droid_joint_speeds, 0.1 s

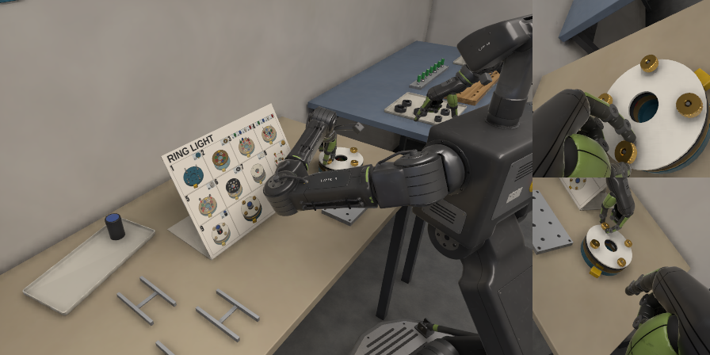R joints 89 85 -66 137 102 -68 10, 328 -231 1040, 0 2 -100, 71 71 1, 72, tips 15 -12 123, 15 105 124, 7 44 75, -10 40 67, -21 39 59. L joints 63 34 -62 104 61 -70 16, 501 54 904, 0 0 -100, -69 72 0, 4, tips 5 -33 124, 26 -60 125, 7 -44 72, -10 -41 64, -21 -40 57. Torso joints 384. Base. Camera -379 850 1614, 71 -44 -55, -54 -84 -2

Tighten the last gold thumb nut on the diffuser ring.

[0.00, 0.00, 0.00, 0.00, 0.00, 0.00, 0.00, 0.25, 0.000, 0.000, 0.000, 0.000, 0.000, 0.000, 0.000, 0.000, 0.000, 0.000, 0.000, 0.000, 0.000, 0.000, 0.000, 0.00, 0.00, 0.00, 0.00, 0.00, 0.00, 0.00, 1.00, -0.035, 0.040, 0.010, 0.029, -0.036, 0.012, 0.000, 0.000, 0.000, 0.000, 0.000, 0.000, 0.000, 0.000, 0.000, 0.000, 0.000, 0.000, 0.00]
